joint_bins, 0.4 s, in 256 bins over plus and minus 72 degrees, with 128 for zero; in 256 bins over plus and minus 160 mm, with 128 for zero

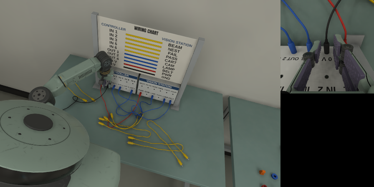R joints -55 98 80 91 88 92 143, 804 87 88, 18 0 -98, -1 100 0, 25. Torso joints 612. Base. Camera -32 -233 1041, 66 8 -75, 24 -96 12

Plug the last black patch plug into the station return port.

103 130 126 149 127 132 82 53 128 128 128 128
